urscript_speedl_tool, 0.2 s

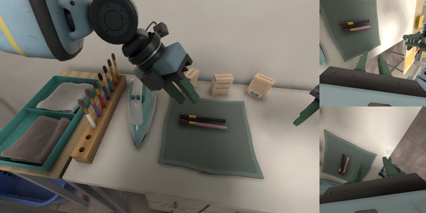R 327 276 174, 0 100 0, 49 0 -87, 56. L 61 253 250, 63 77 -10, 64 -59 -50, 31. Base. Head 9 49. Camera 1287, 0 75 66, 100 0 0

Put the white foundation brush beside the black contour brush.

speedl(in_tool([0.000, 0.000, 0.000, 0.00, 0.00, 0.00]), a=5) # right
rq_move(125) # right
speedl(in_tool([-0.073, -0.030, -0.094, -0.09, 0.08, -0.68]), a=5) # left
rq_move(184) # left
set_base([0.000, 0.000, 0.00])
set_head([0.00, 0.00])
